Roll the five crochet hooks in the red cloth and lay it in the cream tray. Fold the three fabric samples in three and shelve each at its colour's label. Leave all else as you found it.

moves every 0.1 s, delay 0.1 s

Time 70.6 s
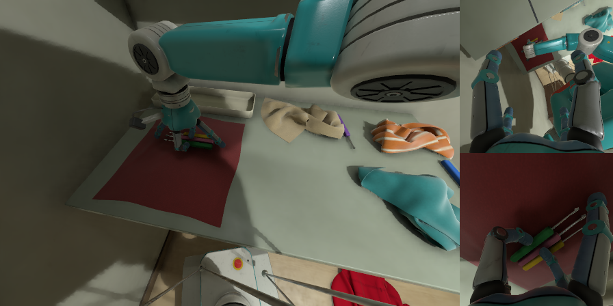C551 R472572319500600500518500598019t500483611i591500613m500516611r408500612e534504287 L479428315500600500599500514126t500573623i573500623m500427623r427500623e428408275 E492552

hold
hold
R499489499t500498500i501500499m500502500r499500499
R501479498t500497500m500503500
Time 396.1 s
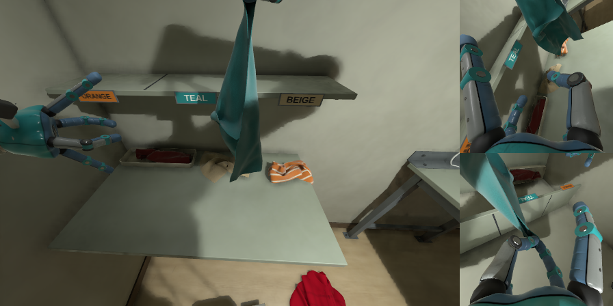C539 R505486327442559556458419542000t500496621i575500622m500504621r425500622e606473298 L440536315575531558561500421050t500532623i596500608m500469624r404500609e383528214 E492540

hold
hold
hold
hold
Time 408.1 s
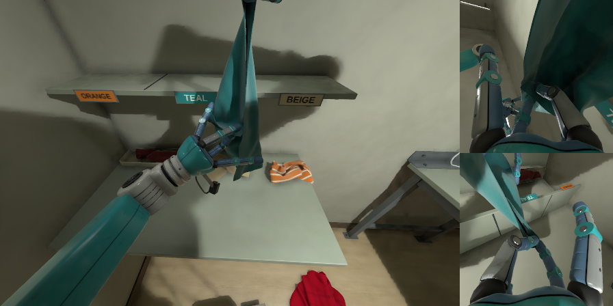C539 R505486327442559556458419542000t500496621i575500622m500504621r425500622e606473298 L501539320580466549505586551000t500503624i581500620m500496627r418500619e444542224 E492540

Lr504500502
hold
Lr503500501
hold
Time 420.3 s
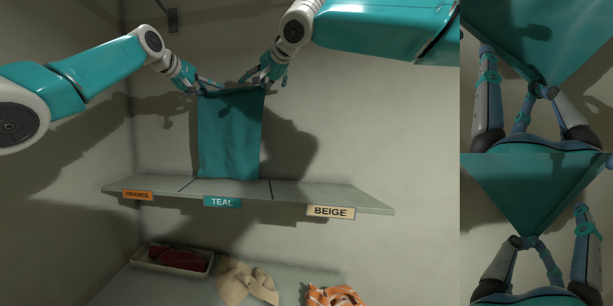C507 R526457381484527595496404526000t500496621i575500622m500504620r425500622e588470291 L475461390549526583487597478000t500502623i582500619m500495627r425500622e425489292 E500508

hold
hold
hold
hold
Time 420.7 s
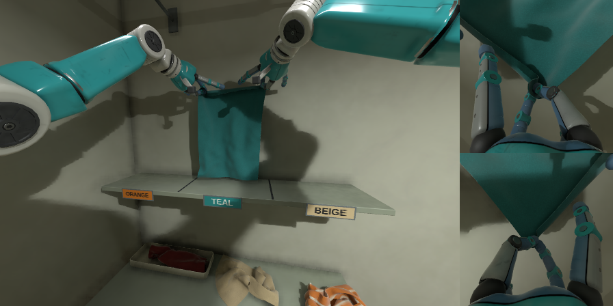C507 R526457381484527595496404526000t500496621i575500622m500504620r425500622e588470291 L475461390549526583487597478000t500502623i582500619m500495627r425500622e425489292 E500508

hold
R502501497 L502500498
R505504496 L504502498
R507506494 L506505498
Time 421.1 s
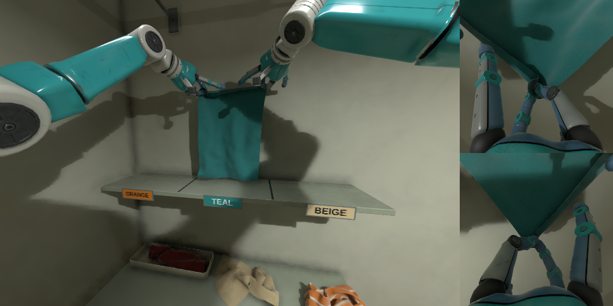C507 R527458381484527595496404526000t500496621i575500622m500504620r425500622e588470290 L476461390549526583487597478000t500502623i583500619m500495627r425500622e425490292 E500508

R508508492 L507507496
R504509489 L503509493
R500507487501499500500 L498509490
R498506486 L496507487
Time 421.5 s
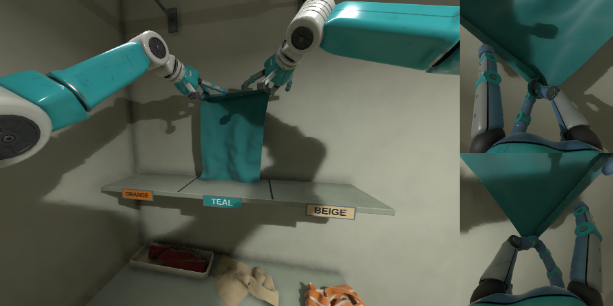C507 R528462378484526595496404526000t500496621i575500622m500504620r425500622e592474289 L478465388550526583487597478000t500502623i583500619m500495627r425500622e425493291 E500508

R498506486 L496506485500501500500
R498506487 L497506485
R498507487500499500500e508502497 L497506485499501500500
R498508486e507502497 L496507486
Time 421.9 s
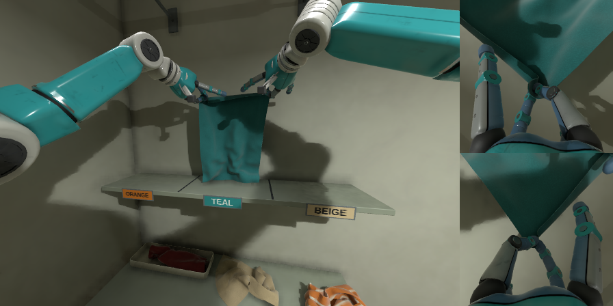C507 R528465373483526595496403525000t500496621i575500622m500504621r425500622e595477289 L477468382550526582486597478000t500502623i583500619m500495627r425500622e422499289 E500508

R498508486499499500500e505504498 L496508486
R498509487e504508498 L496509487500501500500
R498509488e503507498 L496509488e496514494
R497509488 L497509488
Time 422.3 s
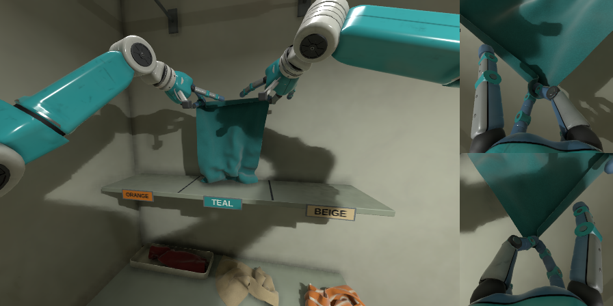C507 R527470367482527595495404526000t500496621i575500622m500504621r425500622e598479287 L475473377552526582486596478000t500502623i583500619m500495627r425500622e419506287 E500508

R497510487499499500500 L498510488499500500500
R497508487 L498508488
R497509487499499499500 L497510488499501501500
R497509488 L497510488
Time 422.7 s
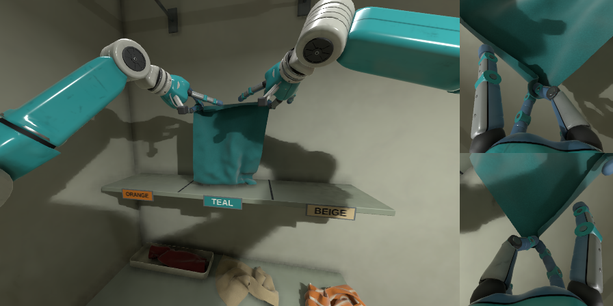C507 R525474362481527594495404527000t500496621i575500622m500504621r425500622e599481287 L474478372552527581485596477000t500502623i583500619m500495627r425500622e417511284 E500508

R498509488499499500500 L498510488499501500500
R498510488499499500500 L498509488499501500500
R499510488499499500500 L497509489499501501500
R498510488499499500500 L497510489499501501500
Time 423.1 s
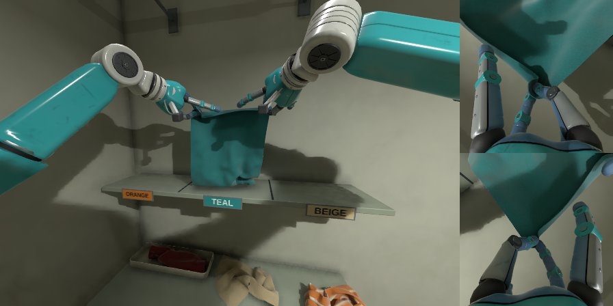C507 R524479358480529593494404528000t500496621i575500622m500504621r425500622e600484286 L473482368553529580484596476000t500502623i583500619m500495627r425500622e415515282 E500508

R498509489499499499500 L497510489499501501500
R498508491499499499500 L497508491
R499505493499499500500 L498505494499501500500
R499502495 L499501496
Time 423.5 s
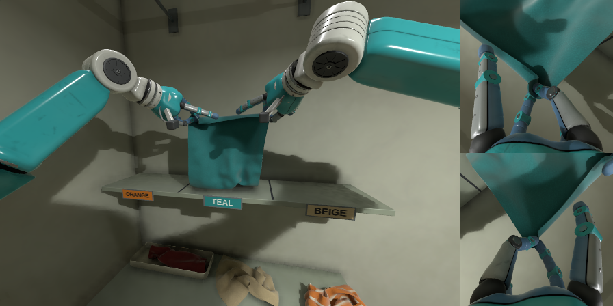C507 R523484354478531593493405530000t500496621i575500622m500504621r425500622e602487285 L472487364554531579483595475000t500502623i583500619m500495627r425500622e413519279 E500508

hold
hold
hold
L500498499
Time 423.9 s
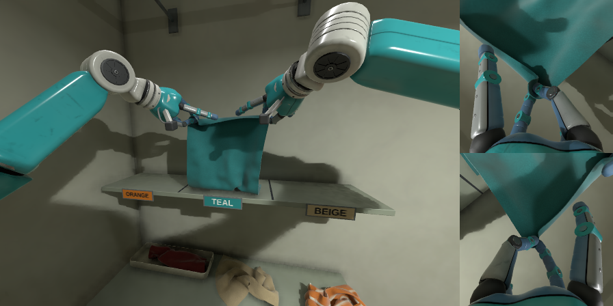C507 R523485353478531593493405530000t500496621i575500622m500504621r425500622e602488285 L472488364554531578483595474000t500502623i583500619m500495627r425500622e412520278 E500508

hold
hold
hold
R500502499 L500502499
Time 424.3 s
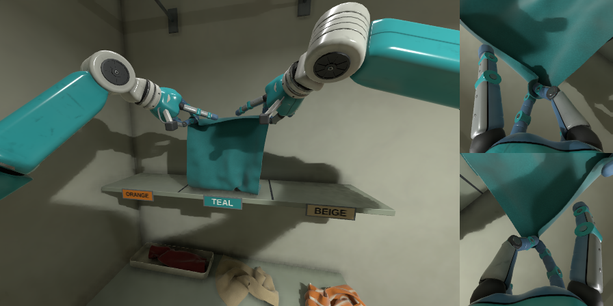C507 R523485353478531592493405530000t500496621i575500622m500504621r425500622e602488285 L472488364554531578483595474000t500502623i583500619m500495627r425500622e412520278 E500508

R500506500 L499506499
R500511502 L499511501
R500514504500501500500 L499513504
R501514507499501500500e498504500 L500514507500499501500
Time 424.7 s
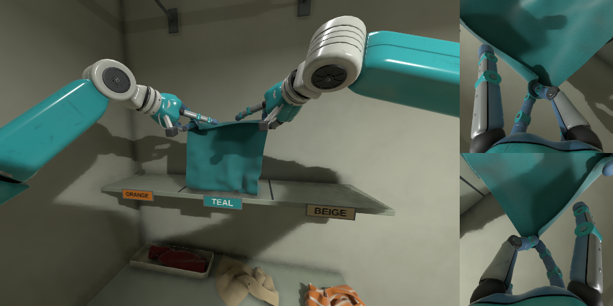C507 R523489354478531593493405530000t500496621i575500622m500504621r425500622e602490285 L472492364554531578483595474000t500502623i583500619m500495627r425500622e412521277 E500508

R501512510499501499500 L502512509
R502509512499502499500 L503510511499498501500
R503509512498502500500 L503509513498497501500
R503508513498502500500 L503508514
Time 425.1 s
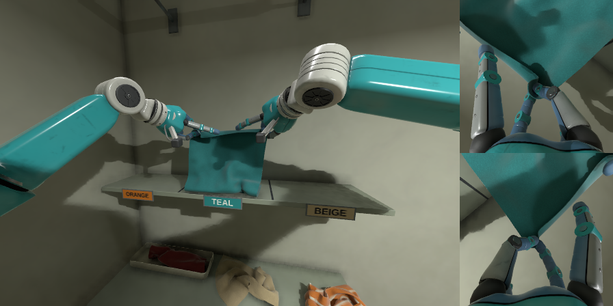C507 R523495360480533592493406532000t500496621i575500622m500504621r425500622e600492285 L473498369552533579482594473000t500501623i583500619m500495627r425500622e414523277 E500508

R503508514498503500500 L502508514499498501500
R503508513 L502508513499497501500
R503509513499502499500 L502508513499497501500
R503510512498503499500 L503509513498498501500
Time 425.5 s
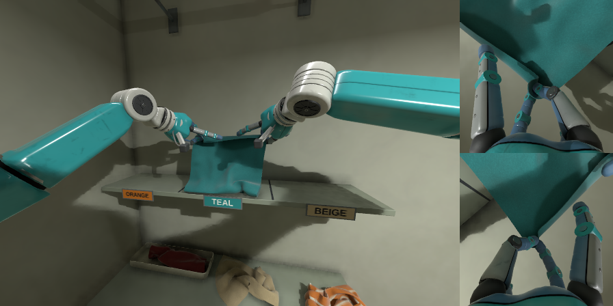C507 R525499366483535592494406535000t500496621i575500622m500504621r425500622e598493286 L474502376549535580482594470000t500501623i583500619m500495627r425500622e417521279 E500508

R502509512 L502509513499498501500
R502510512499502500500 L501510512499497500500
R502511512499503500500 L501511511499497500500
R502511512499503500500 L501511511499498501500
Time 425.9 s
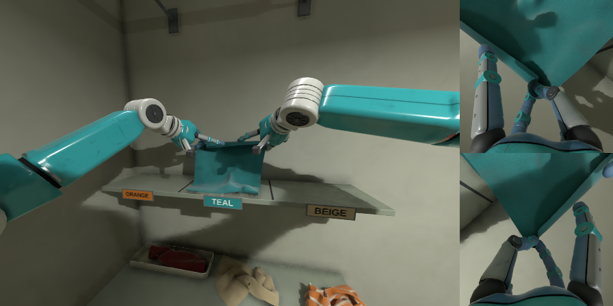C507 R526504372487537592495407537000t500496621i575500622m500504621r425500622e595495286 L475507382546537581482593468000t500501623i583500619m500495627r425500622e420519280 E500508

R502511512498502500500 L501511512499498501500
R502511511498502500500 L501511512499497501500
R502511511499502500500e492500503 L502512511499497501500
R503511511499503499500 L502511511499497500500
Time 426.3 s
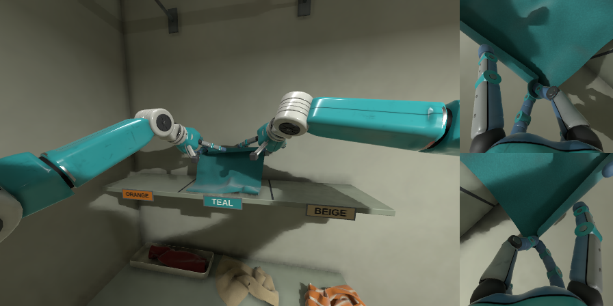C507 R526510378490540591496408539000t500496621i575500622m500504621r425500622e591497287 L475513388543539582482592466000t500501623i583500619m500495627r425500622e424517282 E500508

R502509511 L501511511499498500500
R501508509499502500500 L500509509499498501500
R502506505 L500505506
R502502501 L500502503
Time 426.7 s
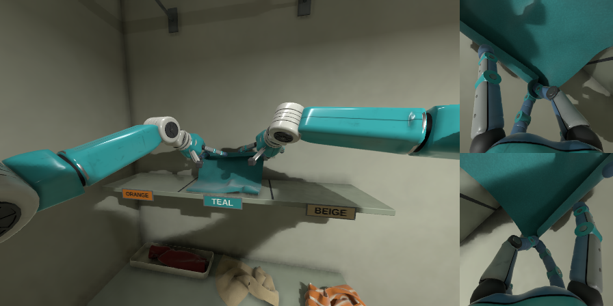C507 R527515383493541591497409541000t500496621i575500622m500504621r425500622e587497288 L476518392540541582482591464000t500501623i583500619m500495627r425500622e427514283 E500508

L499499500
hold
hold
hold
hold
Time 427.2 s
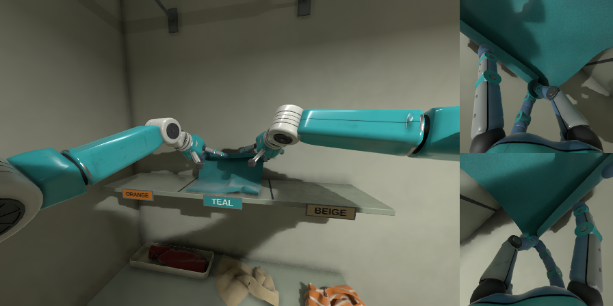C507 R527515383493541591497409541000t500496621i575500622m500504621r425500622e587497288 L476518393540541582482591464000t500501623i583500619m500495627r425500622e428514284 E500508

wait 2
R501501499 L499501499500499500500
R501504500499501499500 L499505500499499500500
R501508500498501499500 L499509500498499501500
R501511500498500500500 L499511499498500501500
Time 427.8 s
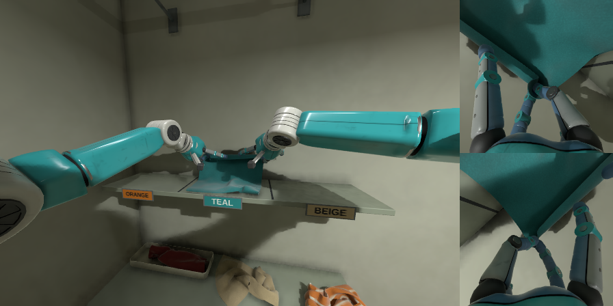C507 R527517383493542591497409542000t500496621i575500622m500504621r425500622e586498288 L476520393539542582482591462000t500501623i583500619m500495627r425500622e428514284 E500508

R501513498497499500500 L498512498497501501500
R500512496496498500500 L498511496496502501500
R499511493496497500500 L497508493497503501500
R499510489496496500500 L497508491497505502500
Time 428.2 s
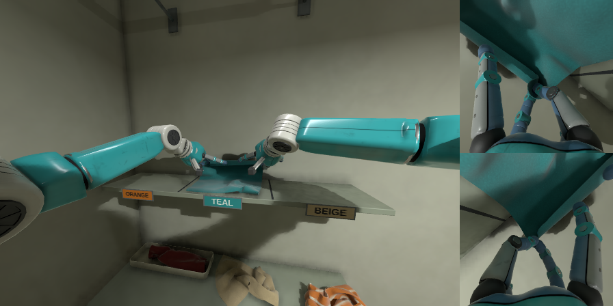C507 R527523383491546588496411546000t500496621i575500622m500504621r425500622e586500288 L476526393540546579480589459000t500501623i583500619m500495627r425500622e429514284 E500508

R498508487496494500500 L497507490497506502500
R498507487497494499500 L497506489497506502500
R498506487497494499500 L497505489497506502500
R498506487496493499500 L496503489497507502500
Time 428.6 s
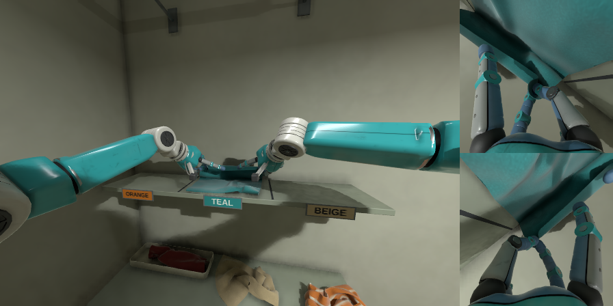C507 R525528378484551585491414550000t500496621i575500622m500504621r425500622e589501286 L475530389545550573473586457000t500501623i583500619m500495627r425500622e425516283 E500508

R498506486496493499500 L496503489497507502500
R498506485496494499500e510496498 L498504489496506502500
R498506486496494499500 L498504489496506503500
R498505486496494499500 L497504488497507503500
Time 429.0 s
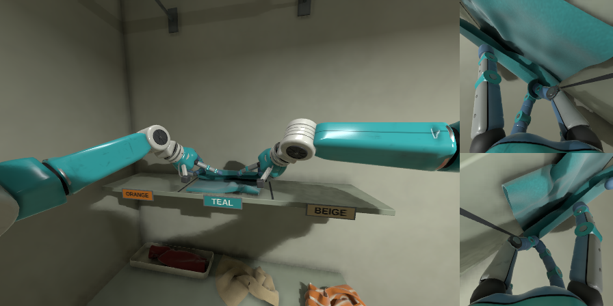C507 R524531372477556580485417554000t500496621i575500622m500504621r425500622e594501285 L474532384551556566467583455000t500501623i583500619m500495627r425500622e422516282 E500508

R498505486496494499500 L497504488497507503500
R497504485496493498500 L498503488497506503500
R497504485496493498500 L498502488497506503500
R497504485496493499500 L497502487497507503500
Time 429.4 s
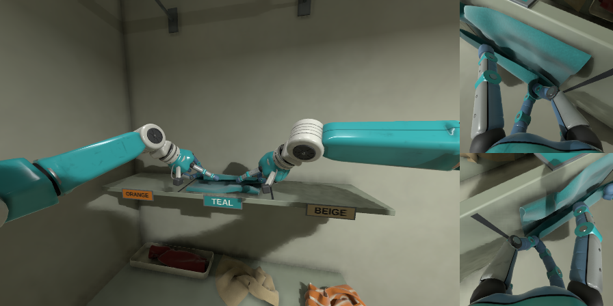C507 R523534366471561574477421557000t500496621i575500622m500504621r425500622e597500284 L473534379554561558458579455000t500501623i583500619m500494627r425500622e420517282 E500508

R497505485496493498500 L496503486497507503500
R497504486496493498500 L496503486497507503500m500547454
R498502488497494499500 L497502489498506502500
R499500491498496499500 L498500492498504501500t500472476
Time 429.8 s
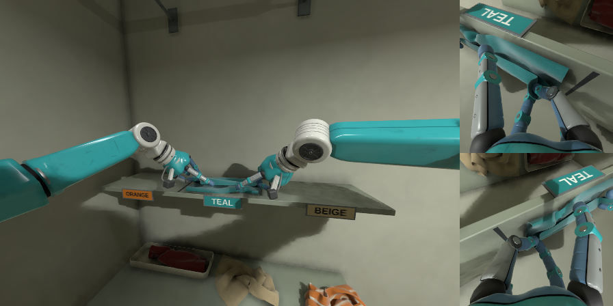C507 R522536360465566567470425558000t500496621i575500622m500504621r425500622e600499283 L471536374557566550451575457000t500500623i583500619m500494627r425500622e417517281 E500508

R500500495499498499500 L499499495499502501500
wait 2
R500498499
hold
R499498498500499500500 L500498498500501500500
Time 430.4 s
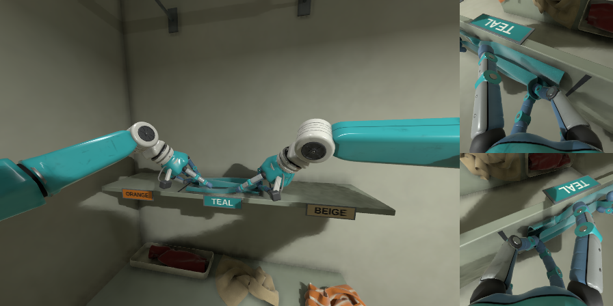C507 R522537359464567565467426558000t500496621i575500622m500504621r425500622e601498283 L471537372557567547449574457000t500500623i583500619m500494627r425500622e416517281 E500508

R499497497 L500498496501502499500
R499497495501498501500 L499497494501502499500
R498497494502496501500 L499497492501503499500
R499498494502495501500 L499498492501505498500
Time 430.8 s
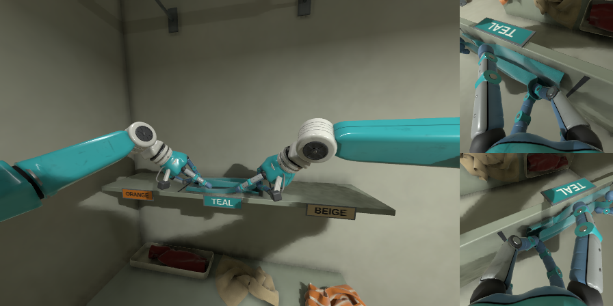C507 R521537357461566564467425557000t500496621i575500622m500504621r425500622e602498283 L471536371559566546448575459000t500500623i583500619m500494627r425500622e415518280 E500508

R499499496502495501500 L500499494501505498500
R499502498501496501500 L500502498501504499500
R500504500500497500500 L500504500501503500500
R501504501 L500503501500502500500
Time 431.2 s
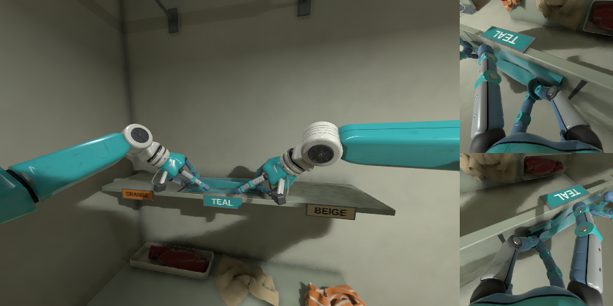C507 R520537357456564563464423553000t500496621i575500622m500504621r425500622e603499282 L471537369564564543447577464000t500500623i583500619m500494627r425500622e414519279 E500508

R500502501500499500500 L501500502
L501499501
hold
hold
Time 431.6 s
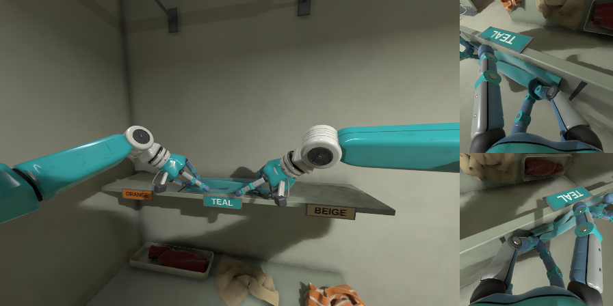C507 R521539357456564562463424553000t500496621i575500622m500504621r425500622e603499282 L471538370564564542447577464000t500500623i583500619m500494627r425500622e415518280 E500508

hold
Rt500522482i501500499m500469471r499500499 Lt500474477i503500498m500546456r499500499
Rt500514490i507500496m500479483r493500496 Lt500484487i504500497m500532476r493500496
Rt500499498i512500494m500498497r488500494 Lt500503497i509500493m500507492r484500490
Rt500490502i516500490m500510502r484500491 Lt500515501i513500489m500490497
Rt500489502i515500490m500512502r485500490 Lt500515501i513500489m500489496r488500492
Rt500490503i510500492m500512503r490500492 Lt500515502i511500491m500490495r492500495
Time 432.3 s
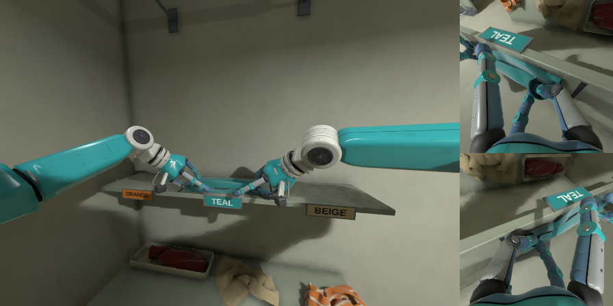C507 R521539357456564562463424553000t500493621i587500616m500506621r414500616e603499282 L471538370564564542447577464000t500504621i587500616m500492626r413500615e415518280 E500508

Rt500496501i507500494m500506502 Lt500506501m500494499r495500496
Ri503500497m500502501 Lt500500501i503500497m500498500r496500497
Rt500496500i502500498m500504500 Lt500503500i502500498m500495501
Lt500503500m500496501
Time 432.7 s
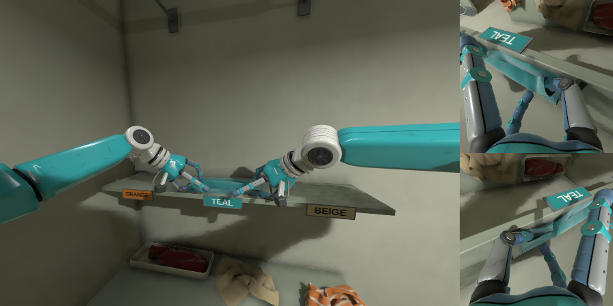C507 R521539357456565562463424553018t500484623i595500609m500516623r404500609e603499282 L471538370564564542447577464020t500517623i596500609m500484622r406500610e415518280 E500508

Ri503500497 Li501500499
hold
R500499499
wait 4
R500499499t500498500 Lt500502500
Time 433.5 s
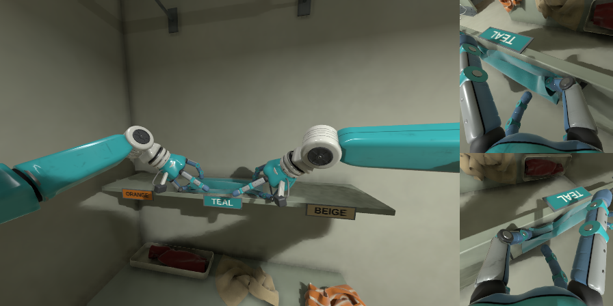C507 R521539357456564562463424553025t500481623i594500610m500519623r404500609e603499282 L471538370564564542447577464026t500519623i596500608m500480623r404500609e415518280 E500508

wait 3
R502498494 L495498495
R506498489 L489497491
R511497482t500499501 L483497485
R515496476t500498501 L480497481
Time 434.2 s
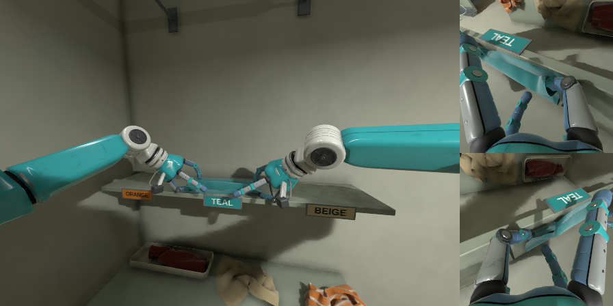C507 R522539355456565562463424553026t500480623i594500610m500520623r404500609e605499281 L469538368564564542447577464026t500520623i596500608m500480623r404500609e412520278 E500508

R516496474t500499501e523497486 L480497480
R515497475m500501500 L481497481m500499500
R515498475 L480498481
R515498475t500499499m500502500 L479499480t500501500m500498500
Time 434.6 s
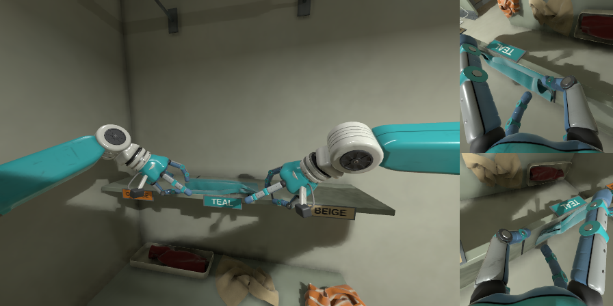C507 R528538345456564562463424553028t500479624i594500610m500520623r404500609e614499275 L460538361564564543447577464027t500521623i596500608m500480623r404500609e404524272 E500508

R515497475m500502500 L480498479
R516497476t500498499m500503500 L481497479t500503500m500497500
R516498477t500498500 L482498479
R516499477t500497500m500504500 L483498478t500504500m500496500
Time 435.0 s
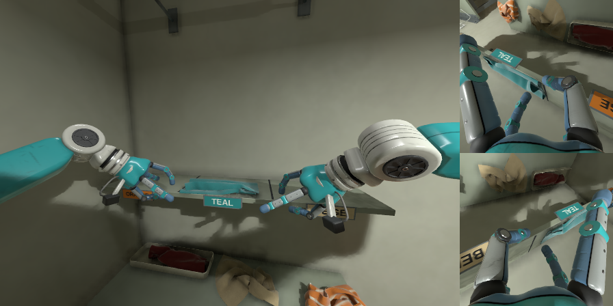C507 R535538335456564562463424553030t500478623i594500610m500522623r404500609e623498268 L452538352564564542447577464030t500522623i596500608m500478623r404500609e396528265 E500508

R516498476 L484498478
R516497476t500497500m500504500 L484498479t500503500m500497500
R513498481 L487498483m500498500
R509499487 L491498487
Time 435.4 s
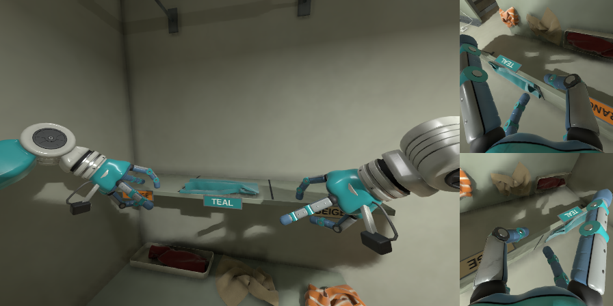C507 R542538325456564562463424553037t500475623i595500610m500525623r404500609e631497259 L444538343564564542447577464038t500526623i596500608m500475623r404500609e389531257 E500508

R505499493 L495498493
hold
hold
hold
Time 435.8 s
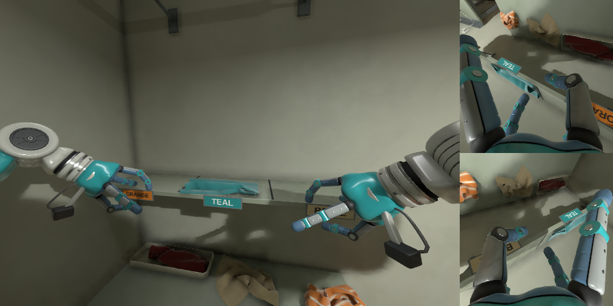C507 R545538321456564562463424553040t500474623i595500610m500527623r404500609e633496256 L442538340564564542447577464040t500527623i596500608m500474623r404500609e386531254 E500508

hold
E499502
E492519
E480548
E467581
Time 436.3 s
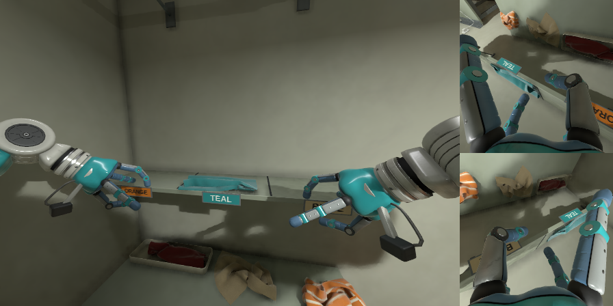C510 R543537322455564562462424552040t500473623i595500610m500527623r404500609e632495258 L440536339563564543447577463040t500527623i596500608m500474623r404500609e386530252 E499510

E458605
E455612
E460598
E473567
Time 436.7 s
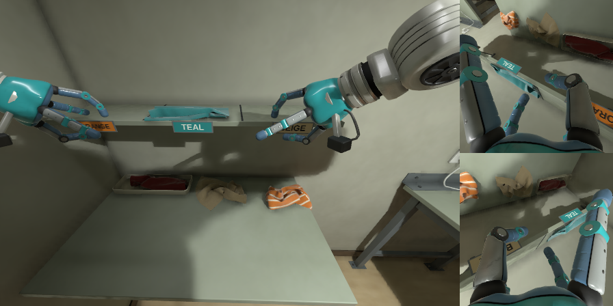C534 R525526331445564553454424545040t500473623i595500610m500527623r404500609e624484284 L421526330555564554455577455040t500527623i596500608m500474623r404500609e383519235 E489535

hold
hold
hold
hold
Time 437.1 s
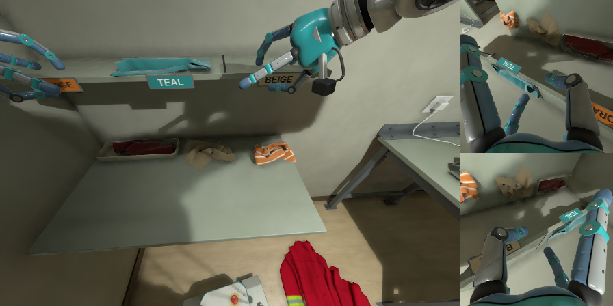C544 R518522335441564549451424541040t500473623i595500610m500527623r404500609e620480295 L414522326551564557458577452040t500527623i596500608m500474623r404500609e382516229 E485545

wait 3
R500500500 L500500499
R500503500e500506500 L500503499e498503499
R500507499e500514499 L500507498e496507499
R500512499e501520498 L500511499e496512500
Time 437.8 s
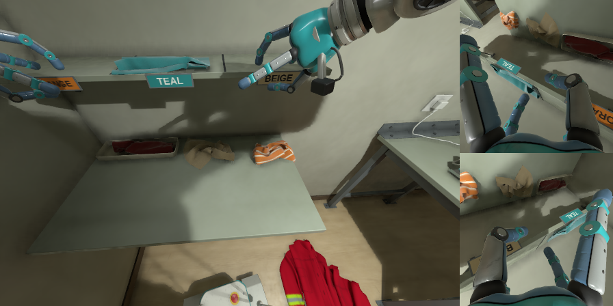C544 R518522335441564549451424541040t500473623i595500610m500527623r404500609e620481295 L414522326551564557458577452040t500527623i596500608m500474623r404500609e382515229 E485545

R500515499e500524498 L500515499e497516500
R501520499e500528497 L500519499e498518499
R500523499e500530497 L500523499e498519498
R500523500e499529497 L500524499e498520498
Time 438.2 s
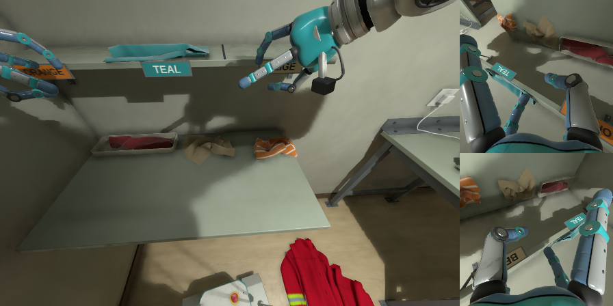C544 R518523335441565549451424542040t500473623i595500610m500527623r404500609e620483294 L414522326551564557458577452040t500527623i596500608m500474623r404500609e381514228 E485545

R500520500e500526498 L500521499e498520499
R500518499e500524499 L500518499e498519500
R500518498e500524499 L501517500e499519501
R500519499e500525498 L501519499e499519500
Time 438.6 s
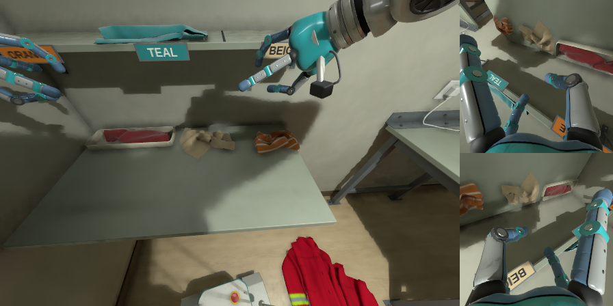C544 R518523335441564549451424541040t500473623i595500610m500527623r404500609e620486293 L414523326551564557458577452040t500527623i596500608m500474623r404500609e380514227 E485545

R500518500e500523499 L500518499e499518500
R501517499e500521499 L500517499e499518500
R501519499e500523499 L500518500e499519500
R500519499e500523499 L500518499e498519500
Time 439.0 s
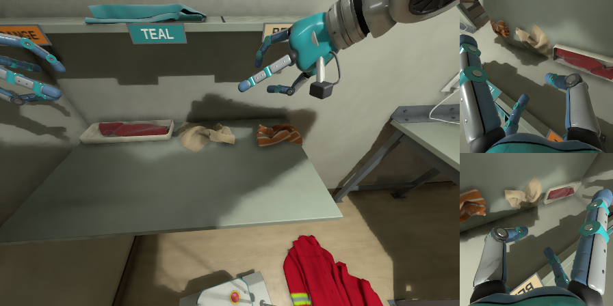C544 R518524335441565549451424541040t500473623i595500610m500527623r404500609e620488293 L414523326551564557458577452040t500527623i596500608m500474623r404500609e380514227 E485545

R500519499e500524499 L500519499e498519500
R500518499e500524499 L500519499e499519500
R500517499e500522499 L500518499e499519500
R500517500e500521500 L500516499e499518501
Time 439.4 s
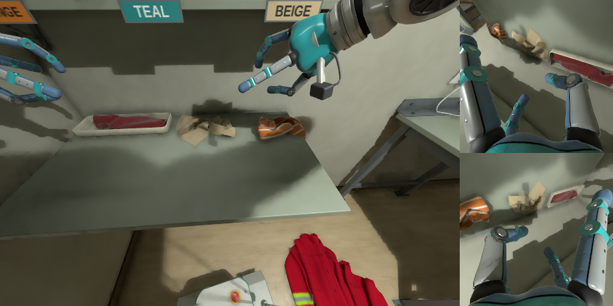C544 R518524335441564549451424541040t500473623i595500610m500527623r404500609e620489292 L414524326551564557458577452040t500527623i596500608m500474623r404500609e379513227 E485545

R500518500e500523499 L500518499e499519500
R500518499e500523499 L500518499e498519500
R500518499e500523499 L501518499e498519501
R500519499e500523499 L501518500e498519501
